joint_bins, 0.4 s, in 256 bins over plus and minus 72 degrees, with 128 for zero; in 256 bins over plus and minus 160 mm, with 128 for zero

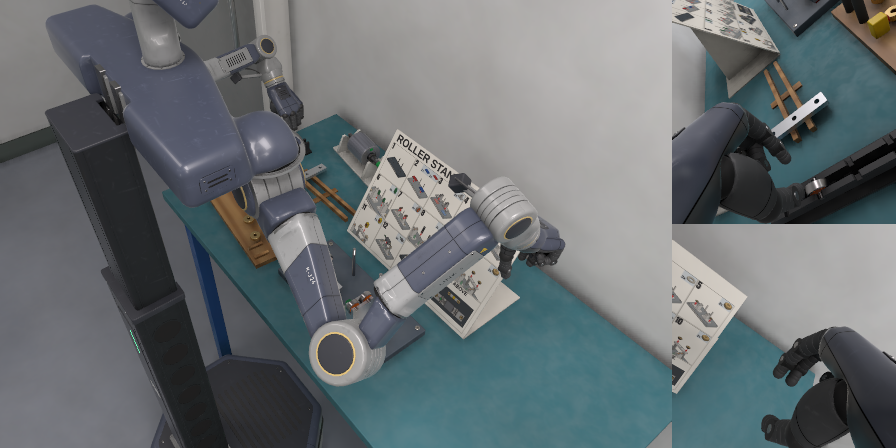R joints 96 70 -49 95 78 -94 -13, 370 -518 369, 0 0 -100, 100 0 0, 37, tips 15 21 124, 24 73 125, 6 73 125, -10 41 66, -22 39 59. L joints 61 51 -65 58 84 -95 -101, 454 336 95, -1 -5 -100, 2 100 -5, 12, tips 15 -28 125, 15 -65 126, 6 -44 74, -10 -40 66, -22 -39 60. Torso joints 734. Base. Camera -266 -852 1130, 42 56 -71, 80 -61 0

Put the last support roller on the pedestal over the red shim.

128 128 128 128 128 128 128 99 128 128 128 128 128 128 128 128 128 128 128 128 128 128 128 127 128 128 124 128 129 125 31 128 128 128 128 128 128 128 128 128 128 128 128 128 128 128 128 128 128 128
